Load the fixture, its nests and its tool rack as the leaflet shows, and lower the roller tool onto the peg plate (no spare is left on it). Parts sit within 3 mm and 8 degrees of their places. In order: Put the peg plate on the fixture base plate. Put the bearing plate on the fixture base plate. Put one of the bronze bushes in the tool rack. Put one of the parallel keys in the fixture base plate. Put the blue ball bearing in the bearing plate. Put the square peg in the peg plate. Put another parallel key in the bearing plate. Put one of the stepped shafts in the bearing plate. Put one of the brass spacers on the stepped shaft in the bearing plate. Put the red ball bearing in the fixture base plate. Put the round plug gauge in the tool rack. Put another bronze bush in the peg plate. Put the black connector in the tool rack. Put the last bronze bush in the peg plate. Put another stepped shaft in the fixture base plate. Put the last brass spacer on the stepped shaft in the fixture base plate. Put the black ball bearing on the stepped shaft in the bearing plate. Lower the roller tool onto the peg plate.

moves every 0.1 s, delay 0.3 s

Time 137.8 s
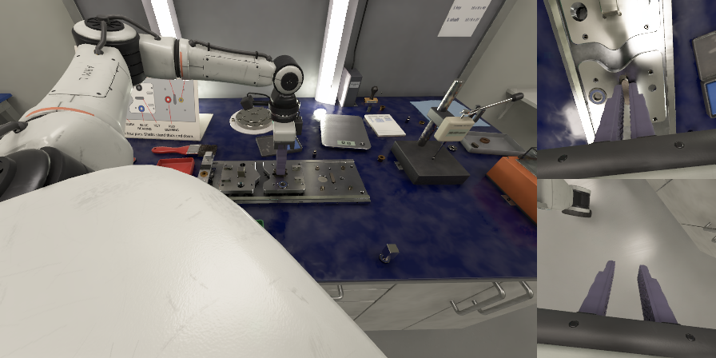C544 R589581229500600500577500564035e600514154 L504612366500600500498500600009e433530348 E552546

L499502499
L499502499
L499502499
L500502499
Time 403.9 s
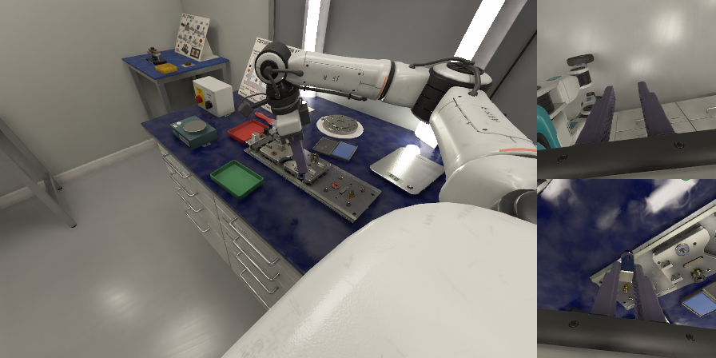C542 R519596366531595499499501600019e569538342 L406581239500600501433499574035e383524169 E457543

R498501534501484501500
R498502534501484501500
R497502533501484500500e491496502
R496501532501484500500
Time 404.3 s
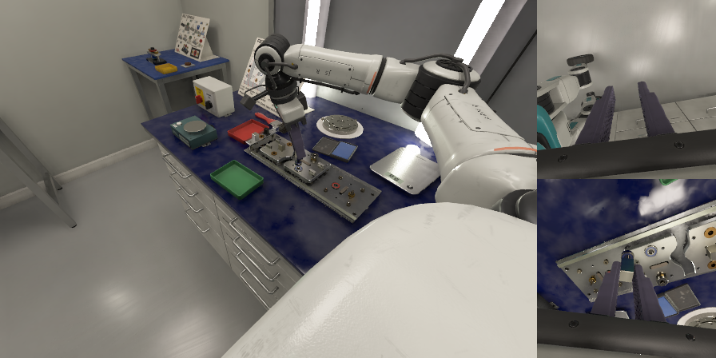C542 R518595379530595506478501598019e565537343 L406581239500600501433499574035e383524169 E457543

R497500534501484500500
R498500535500484500500
R497503536500484500500
R497506534501485500500
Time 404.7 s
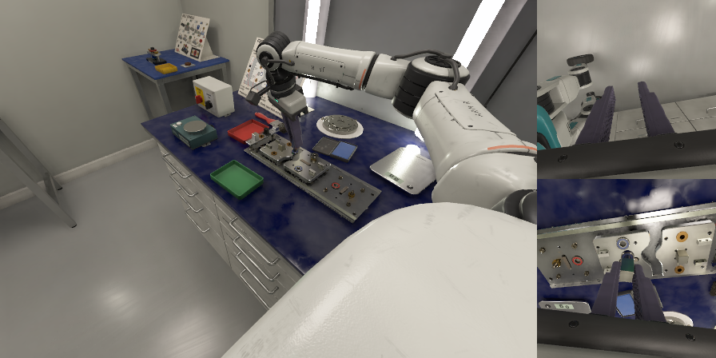C542 R517596395527595514453501588019e561536344 L406581239500600501433499574035e383524169 E457543

R498512526501490500500
R499517517
R498516510501499500500
R498511506
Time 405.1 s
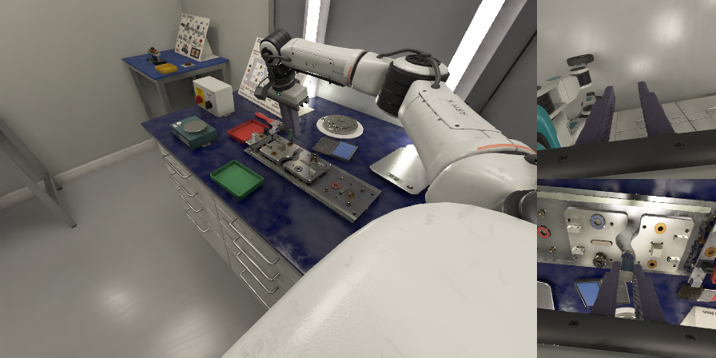C542 R516597411523595519433501574019e554536345 L406581239500600501433499574035e383524169 E457543

R499506503
hold
hold
hold
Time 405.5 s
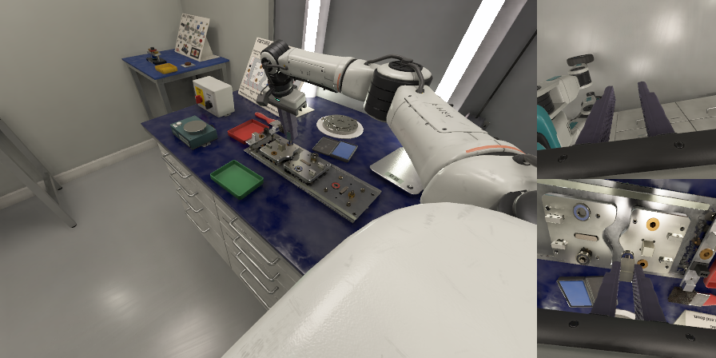C542 R515604416523595521430501572019e550538346 L406581239500600501433499574035e383524169 E457543

hold
R499500500
R499502500
R498503501
R498504501
R498506501
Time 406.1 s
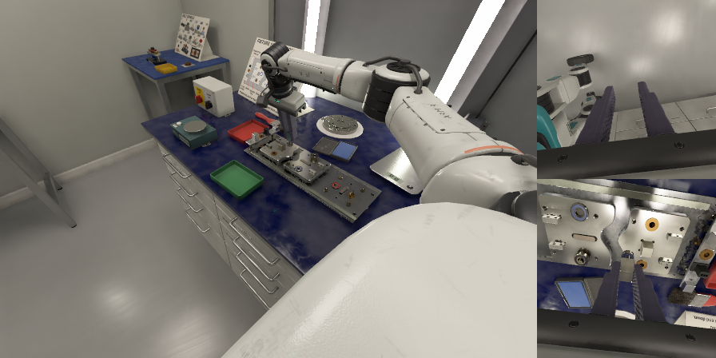C542 R515605417522595521431501572019e550539346 L406581239500600501433499574035e383524169 E457543

R498507501
R499508501
R500508501
R500507500
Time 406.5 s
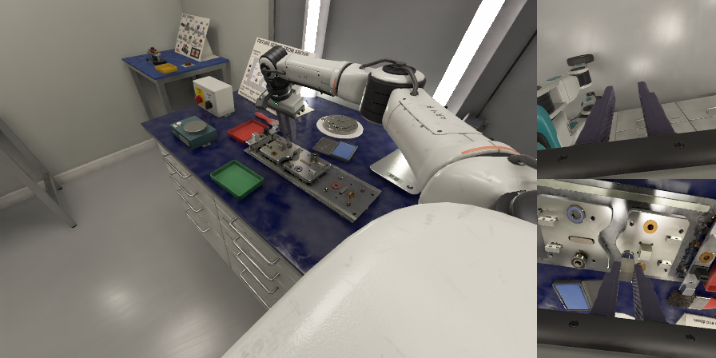C542 R514607417522595521431501572019e548540346 L406581239500600501433499574035e383524169 E457543

R500505500500499501500
R500504500
R500504500500500500500
hold
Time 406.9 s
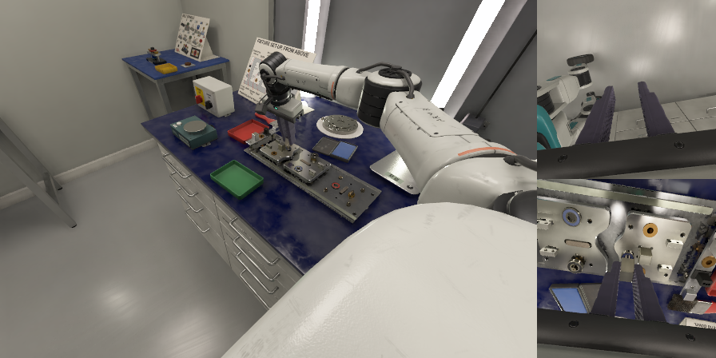C542 R514610417522595521430501572019e548541346 L406581239500600501433499574035e383524169 E457543

hold
hold
hold
hold
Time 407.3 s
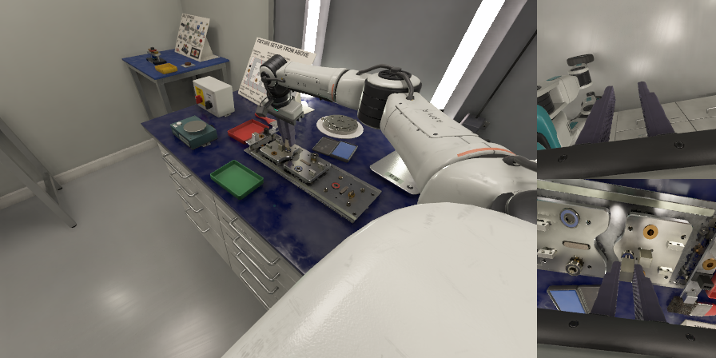C542 R514611417522595521430500572019e548542346 L406581239500600501433499574035e383524169 E457543

hold
R500500500
R500501500
R500502500
hold
R501501500
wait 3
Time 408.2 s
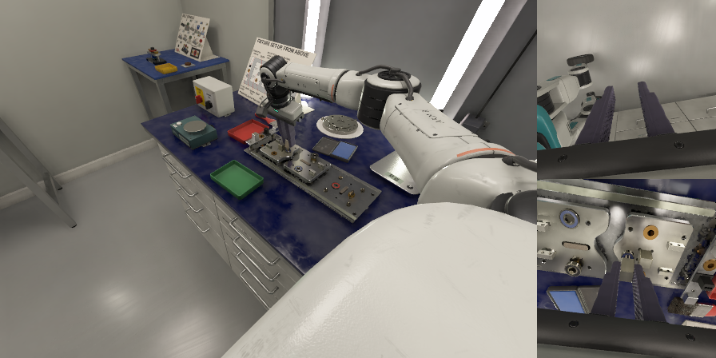C542 R514612417522595521430500572019e548542346 L406581239500600501433499574035e383524169 E457543

hold
hold
hold
hold
R500501500
hold
hold
R500501500500500500521
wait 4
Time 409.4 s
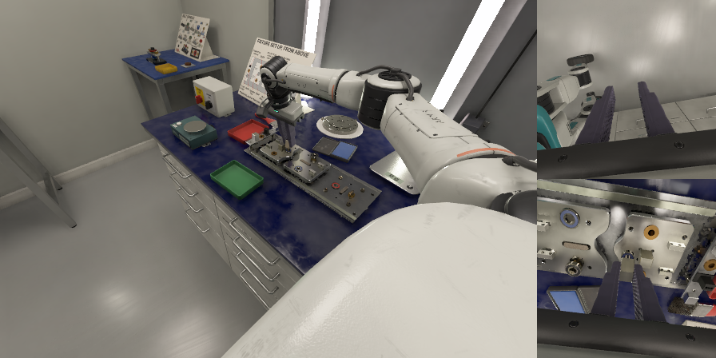C542 R514612417522595521430500572019e548542346 L406581239500600501433499574035e383524169 E457543

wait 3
R500496500
R499491499
R496485497
R495481495
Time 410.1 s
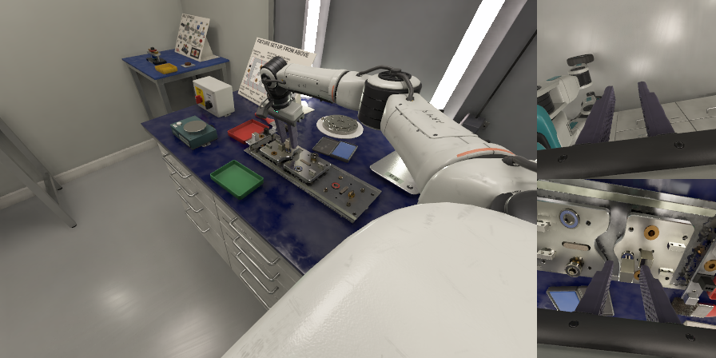C542 R514612417522595521430500572040e548542346 L406581239500600501433499574035e383524169 E457543

R495475493
R496472490
R500471486
R504474482
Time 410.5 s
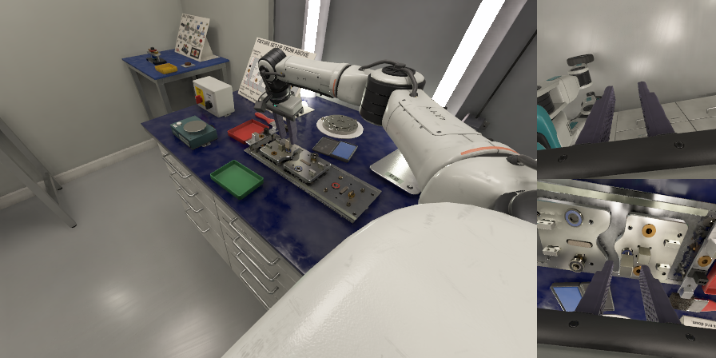C542 R513606416522595521430500572040e549540346 L406581239500600501433499574035e383524169 E457543

R507477478
R509480476
R510480475
R510479475
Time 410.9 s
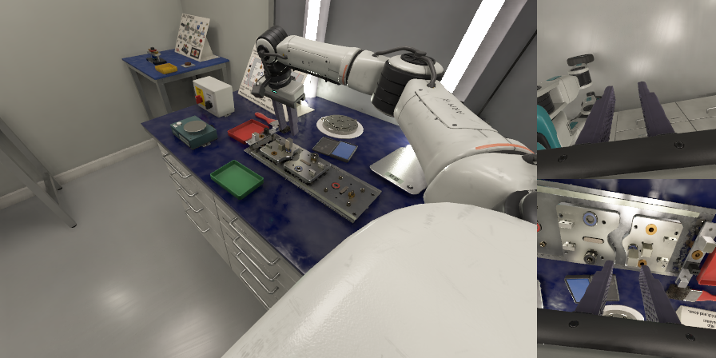C542 R513594410522595522430500572040e554535345 L406581239500600500433499574035e383524169 E457543

R510480475
R509481476
R507482479
R505485483
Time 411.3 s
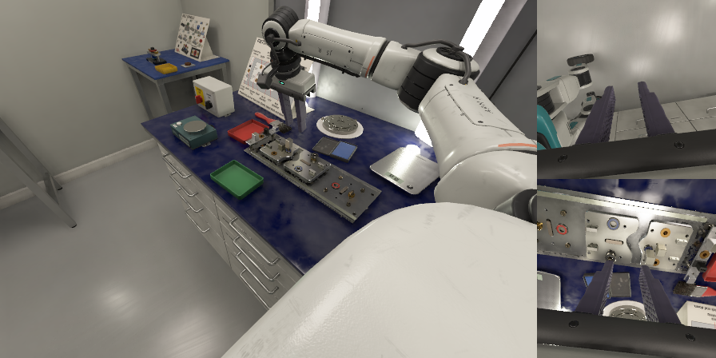C542 R517585399522595522430500571040e564533343 L406581239500600500433499574035e383524169 E457543

R504489487
R503493491
R501497496
hold
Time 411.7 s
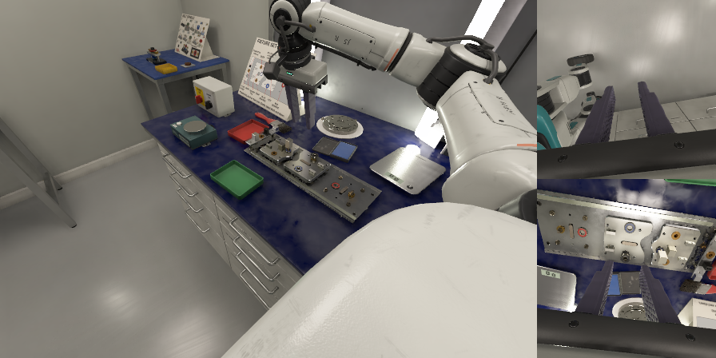C542 R520577390522595522430500571040e570531341 L406581239500600501433499574035e383524169 E457543

R500500500
hold
hold
hold
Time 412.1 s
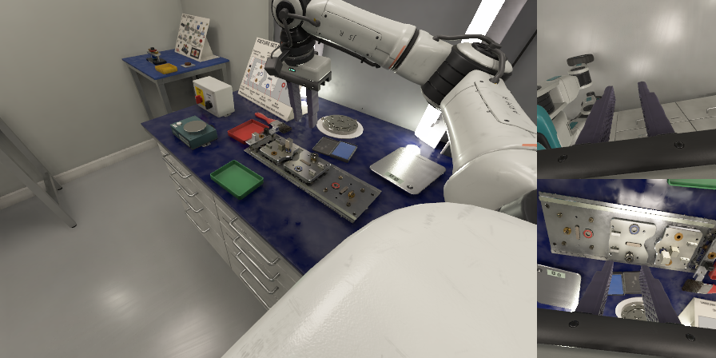C542 R521575388522595521430500572040e571531341 L406581239500600501433499574035e383524169 E457543

hold
hold
hold
hold
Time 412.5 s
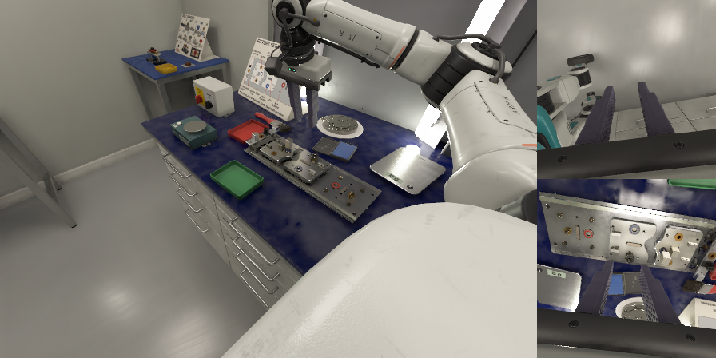C542 R521575388522595521430500572040e571531341 L406581239500600501433499574035e383524169 E457543

hold
hold
hold
hold
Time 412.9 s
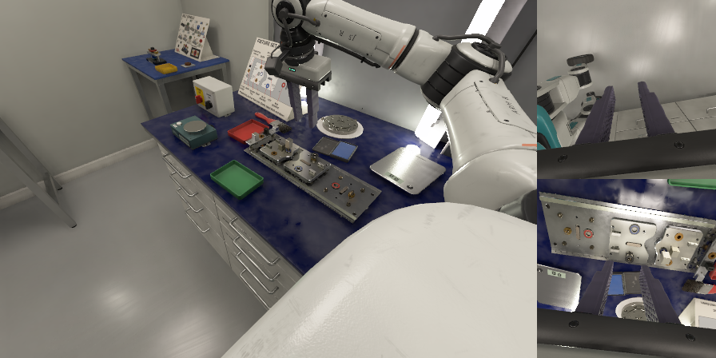C542 R521575388522595521430500572040e571531341 L406581239500600501433499574035e383524169 E457543

done
